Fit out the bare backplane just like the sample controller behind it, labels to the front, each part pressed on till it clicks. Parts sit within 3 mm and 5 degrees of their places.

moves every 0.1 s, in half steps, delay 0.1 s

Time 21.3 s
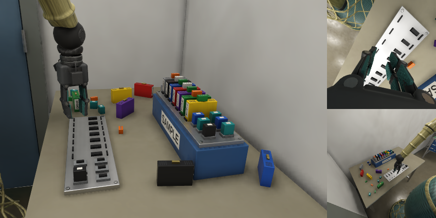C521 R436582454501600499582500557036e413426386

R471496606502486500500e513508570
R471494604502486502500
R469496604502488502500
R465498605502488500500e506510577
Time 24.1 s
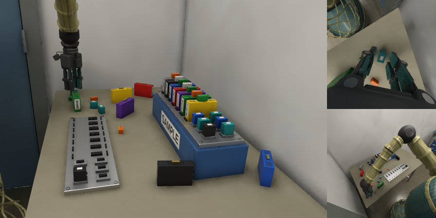C521 R404595554500600500548500588036e423459464

R500514498e521520496
hold
R498500502
hold
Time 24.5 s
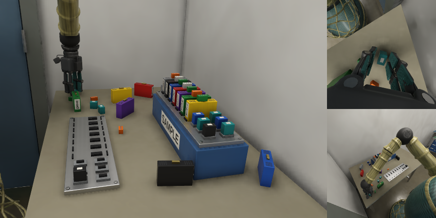C521 R404598554500600500548500588036e427463464

R500500500500500500464
hold
R500500500
hold
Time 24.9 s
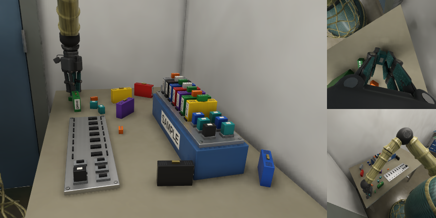C521 R404598554500600500548500588019e427463464

R500492500
R500478502
R500468502
R500462500
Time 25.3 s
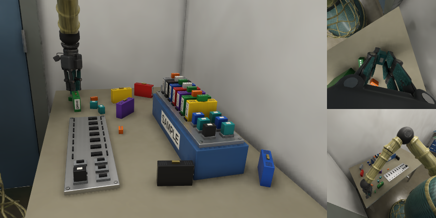C521 R404595554500600500548500588019e427462464

R500468498e506490483
Re508500490
hold
hold
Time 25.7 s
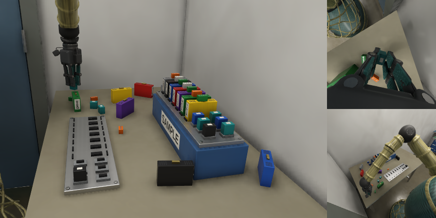C521 R404590554500600500548500588019e427459461

hold
R504486493500496500500
R511472480500494500500
R518462457500492502500
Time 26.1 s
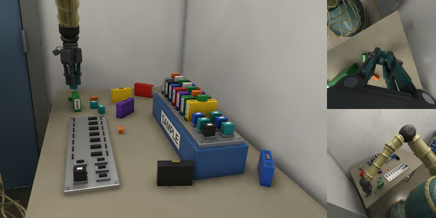C521 R405589553500600500547500588019e427459460

R522464435500488502500e522474429
R530468419500488500500e527476414
R534474409500488500500e528478408
R537478404498486500500e527482404
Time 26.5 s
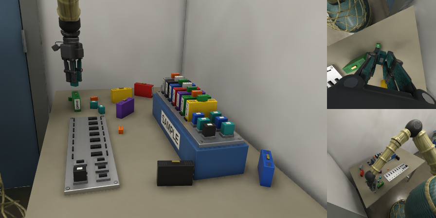C521 R411581538500600501539499592019e432453445

R540482400498486500500e526486401
R541488398498486500500e525490397
R539490396498488502500e521494396
R539496396498488502500e517498395
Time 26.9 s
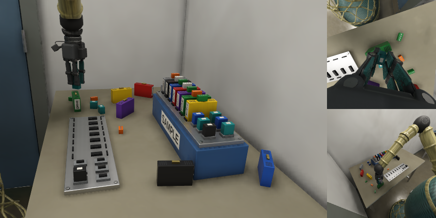C521 R420577516500600501529499596019e438450423

R541498398498488500500e515502395
R543500399498488500500e513506394
R543500399498488500500e509508392
R541500396498488500500e502510388
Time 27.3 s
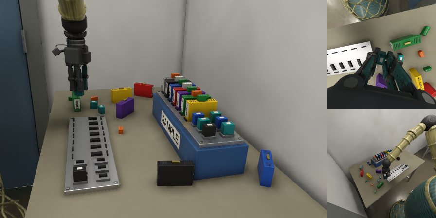C521 R429577494500600501520499598019e441450399

R540496394498488500500e497514383
R539498396498486500500e493518382
R541502396498488500500e488522385
R540504400498488500500e485524390
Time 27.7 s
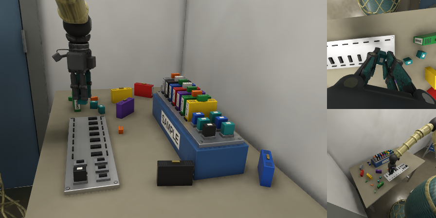C521 R438577471500600501510499599019e441454373

R540502402498488500500e480526393
R540504402498488500500e477530392
R541504398498488500500e471536391
R541504396498488500500e465540390
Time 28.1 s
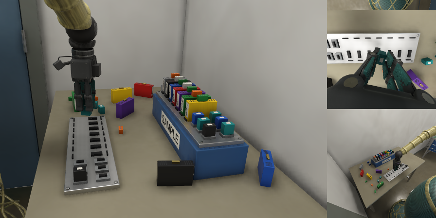C521 R447577450499600501501499600019e437460348

R541506396498486498500e460544395
R543508399498486498500e458546403
R544508401496488499500e458548411
R542508403496488499500e457550417
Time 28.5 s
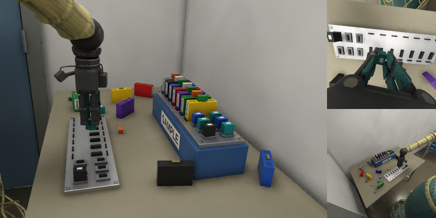C521 R456579428500600501491499600019e429470323

R542510403498488500500e452552418
R537514404498488500500e453554424
R534518409498488500500e457554435
R531522423496488499500e466546450
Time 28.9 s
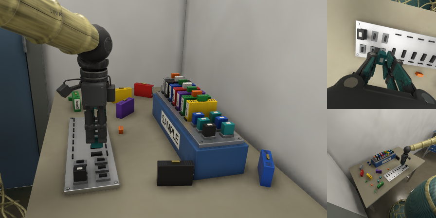C521 R464582407499600501482499598019e419483305

R528522437496488499500
R519524453498490500500
R511526468498494498500
R505522485498496498500
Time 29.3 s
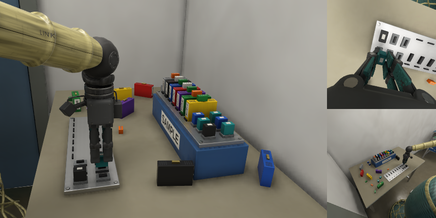C521 R469587394499600501474499597019e413492295

R503514497
R500508502
hold
hold
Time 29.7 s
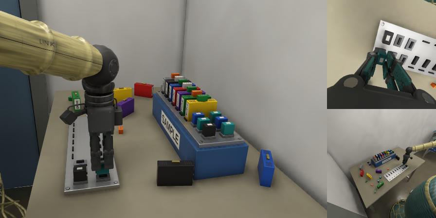C521 R470590393500600500473500596019e412494294

R500498502
hold
hold
R500498502
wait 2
R500502500
R500508500
R500512500
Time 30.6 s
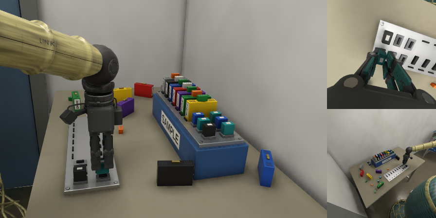C521 R470590393500600500473500596019e413493295

R500512502
R500512502
R500514502
R500518502e505512497
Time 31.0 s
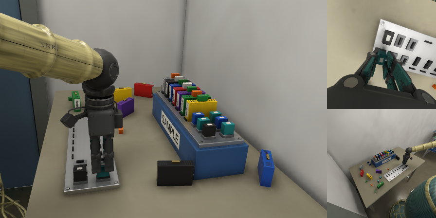C521 R470592393500600500473500596019e414493295

R500520500
R500516500
hold
hold
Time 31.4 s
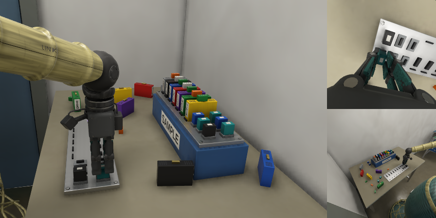C521 R470593393500600500473500596019e414495295

R500510502
R502504502500500500514
R502502502500500500511
hold
R498498500
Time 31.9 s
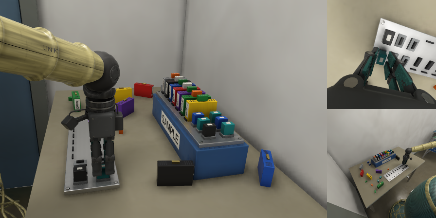C521 R470593393500600500473500596031e414494295

R498496498
R498482500
R500464502
R503442507500502500500
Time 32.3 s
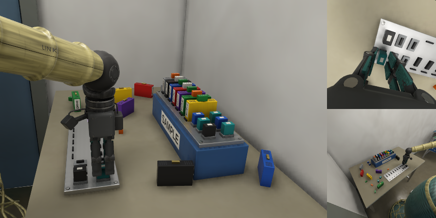C521 R470592393500600500473500596030e413494295

R507426516e492476507
R517420536500504502500e512458527
R526422557500504502500e530440552
R537430574500504500500e542432569
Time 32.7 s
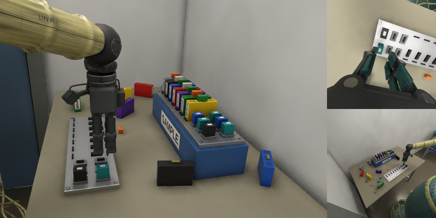C521 R472577397500600500475500597030e412488297

R542440581500506500500e547436576
R543450583500506500500e550442581
R545458586500506500516e549452583
R546462590500506500500e551458587
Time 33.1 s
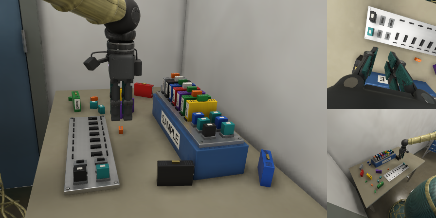C521 R480564413500600500479500598030e422474313

R545466596502506500500e550462591
R546470598502506498500e548468590
R547476594e545476592
R549482595500504498500e545484592
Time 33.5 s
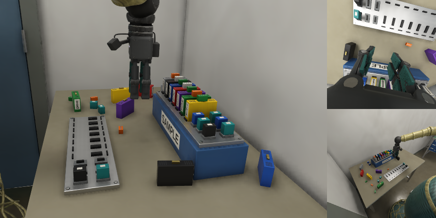C521 R490556434499600500483500599046e433465334

R551484595500506498500e543490593
R549486595502506498500e541492593
R547484594502506498500e537496592
R546486596500506498500e536500596
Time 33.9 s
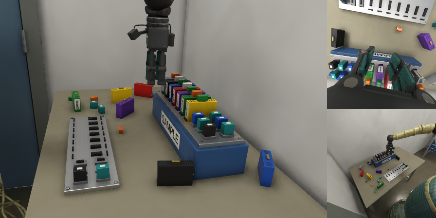C521 R500552455499600500487500599046e442462355

R548492599500506498500e535508600
R550496599500506498500e532512599
R548498599500506498500e529516601
R548500599502506498500e529520603
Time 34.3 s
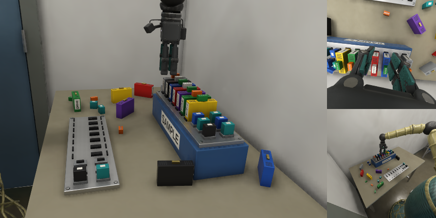C521 R511550476499600499491501600046e450464377

R550504597502506498500e525526602
R551508595500506498500e524534604
R552514591500506498500e522542603
R550522591500506498500e518548602
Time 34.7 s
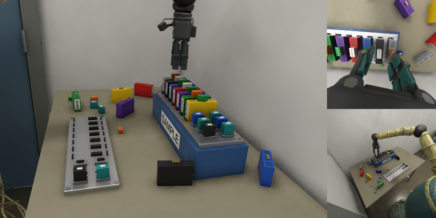C521 R521550498499600500496500600046e455470400

R548532590500506498500e514554603
R547542586501506496500e515562601
R544552579501506496500
R540568568500504498500
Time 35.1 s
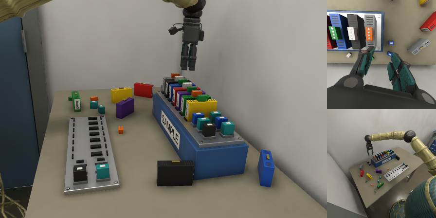C521 R531557518499600500500500600046e459482424

R535580557500504498500
R522592538
R512592519501502496500e512556521
R505582503
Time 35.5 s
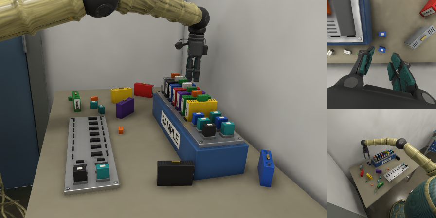C521 R537573531498600500503500600046e460498441

R502570498500502498500
R500548500
R500528500
hold
